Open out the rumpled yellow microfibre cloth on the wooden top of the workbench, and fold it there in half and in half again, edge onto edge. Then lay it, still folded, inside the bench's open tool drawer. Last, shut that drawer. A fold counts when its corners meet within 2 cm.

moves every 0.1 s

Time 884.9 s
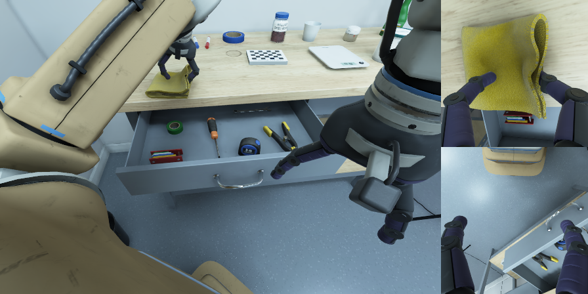C547 R536561280500600500422500562126t500426646i500574647e569490237 L465577399477593527597524500050t500534646i500467646e487506322

L500496498e494490498
L500490498501501499500
L500485498502501499500
L501483498502500498500
L501481498502500498500
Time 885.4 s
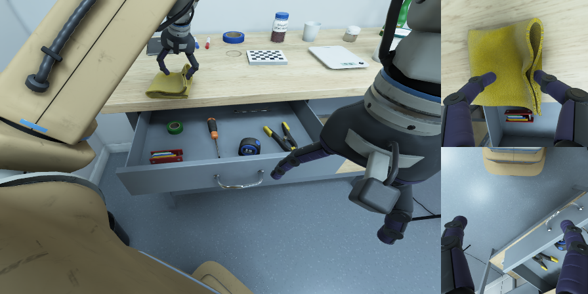C547 R536561280500600500422500562126t500426646i500574647e569490237 L465572399479593529597522499050t500534646i500467646e485501320

L500480497502500498500
L499480493503500497500
L495480483505501494500
L490479473507501492500
L487480467508501491500
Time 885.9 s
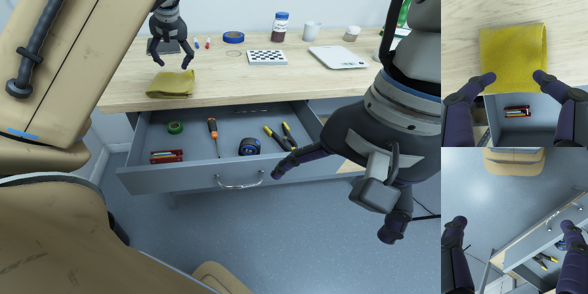C547 R536561280500600499422500562126t500426646i500574647e569490237 L463562392488592537599513500050t500534646i500467646e486493311

L487483465508501490500e502481471
L488485469507501491500e498482475
L491489477505501494500e497488483
L495494488
hold
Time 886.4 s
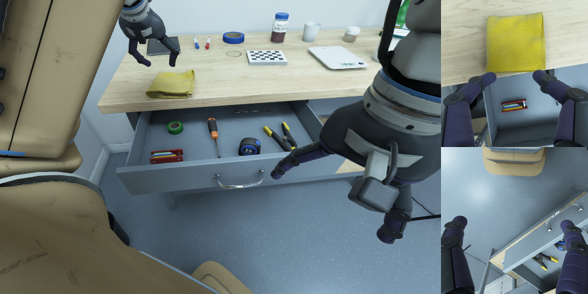C547 R537561280500600500422500562126t500426646i500574647e569490238 L458555380501588548600500499050t500533646i500467646e486485300

hold
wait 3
L500498498
hold
hold
L503504502498499503500t500499500i500501500
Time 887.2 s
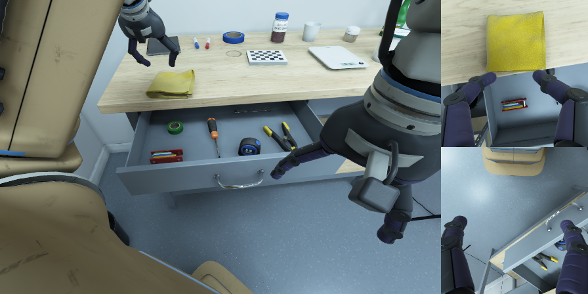C547 R536561280500600500422500562126t500426646i500574647e569490237 L458555380500588547600500499050t500533646i500467646e486485299

L507512506495499506500t500496499i500505499
L511519509493499509500t500499500i500501500
L512521510493499510500
L512522510493499510500
L510522508493499509500
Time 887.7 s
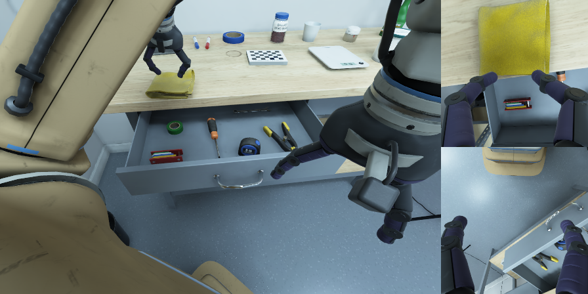C547 R536561280500600500422500562126t500426646i500574647e569490237 L463566385485592536599516500047t500532646i500468646e492494306

L507520505495499506500
L503516502498500503500
L501513499500500501500
L500511499
L500509499
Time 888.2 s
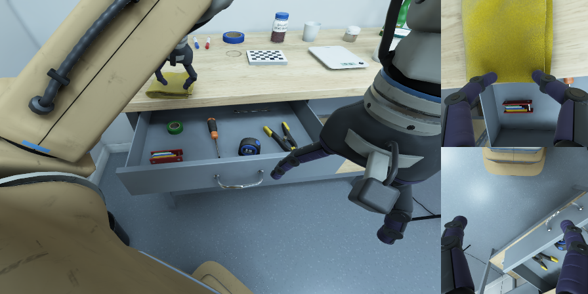C547 R536561280500600500422500562126t500426646i500574647e569490237 L465576387479593531598522500047t500532646i500468646e494501311

L500507498
L500504498
hold
hold
L500497499t500501500
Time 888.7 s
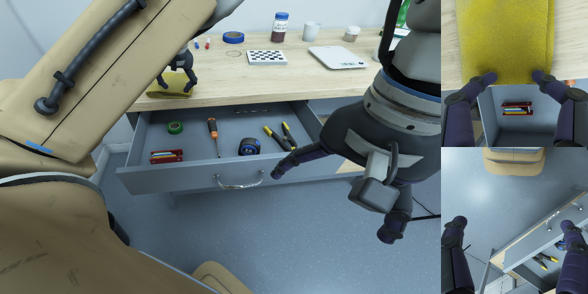C547 R536561280500600500422500562126t500426646i500574647e569490237 L465578387479593531598522500047t500532646i500468646e495502311

L500492499
L500486501
L500483508
L500483516
L500489525
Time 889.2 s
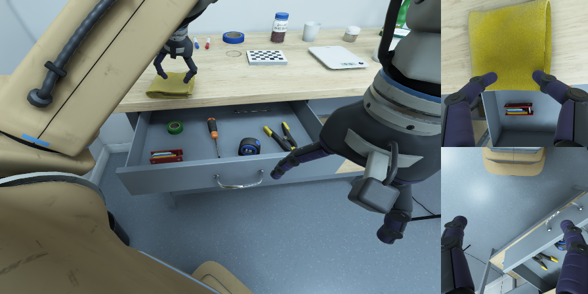C547 R536561280500600500422500562126t500426646i500574647e569490237 L465571392479593531598522500048t500533646i500468646e491500313

L500495532
L500497535
L500497533
L500500528
L500504520
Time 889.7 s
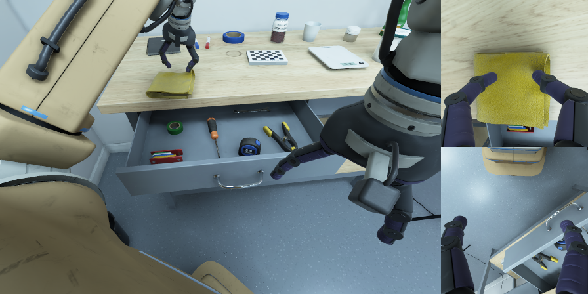C547 R536561280500600500422500562126t500426646i500574647e570490237 L465572410479593530597522500048t500533646i500468646e477504328

L501507511
L501509504
L500508501
L500506501
L500505502
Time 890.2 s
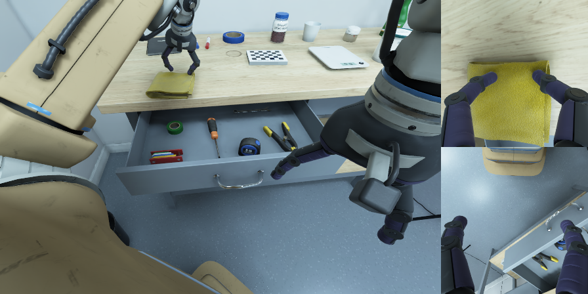C547 R536561280500600500422500562126t500426646i500574647e570490237 L465577413479593531598522500048t500533646i500468646e475508332

L500505502
hold
hold
hold
L500498498
L500493498
